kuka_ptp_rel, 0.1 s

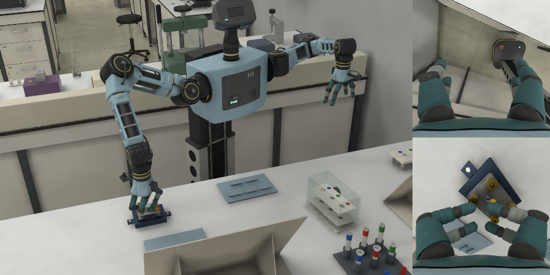R joints 25 126 -66 117 -68 45 53, 249 -532 55, 3 1 -100, -46 89 0, 14, tips 19 -15 109, 19 15 108, -19 14 108, -19 -14 108. L joints 97 110 -77 134 -78 106 -64, 279 402 211, 0 0 -100, 0 -100 0, 112, tips 19 66 131, 19 -66 131, -19 -66 131, -19 66 131. Torso joints 758. Base. Camera 1361 -1053 988, -72 50 -48, 59 81 -4

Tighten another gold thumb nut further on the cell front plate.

R: PTP_REL {A1 1.05, A2 0.70, A3 -0.71, A4 2.22, A5 -1.43, A6 0.14, A7 -9.41}
R: GRIP(14.0)
